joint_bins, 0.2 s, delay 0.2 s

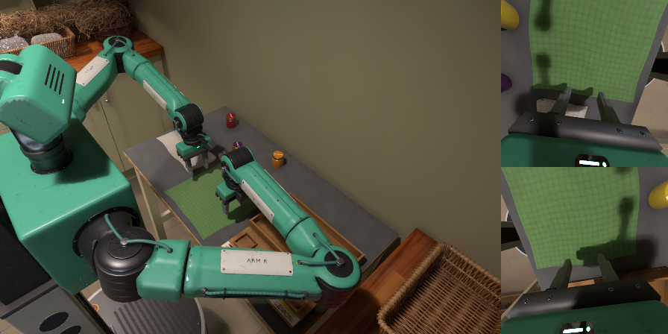R joints 81 43 -86 128 -95 86 -4, 432 -121 54, 0 11 -99, 100 -4 -1, 51. L joints 99 36 -105 124 -89 72 -6, 440 87 53, -1 -10 -99, -100 5 1, 51. Torso joints 574. Base. Camera 40 -624 863, 48 52 -71, 75 -66 3

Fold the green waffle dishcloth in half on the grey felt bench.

128 128 128 128 128 128 128 119 128 128 128 128 128 128 128 119 128 128 128 128
